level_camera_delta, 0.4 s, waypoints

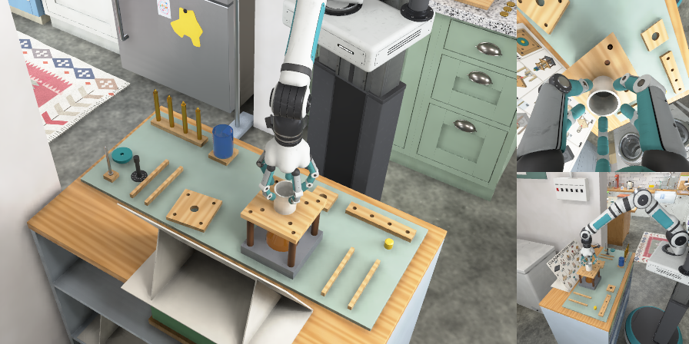R 79 1104 1047, 0 100 -1, 84 -1 -54, 61, tips 0 -38 147, 37 -12 147, 23 31 147, -23 32 146, -37 -12 147. Base. Camera 1333, 1 71 70, 100 -2 0

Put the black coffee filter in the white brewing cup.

R448475535501500500501t500500500i500500500m500500500r500500500l499501500 B500500500
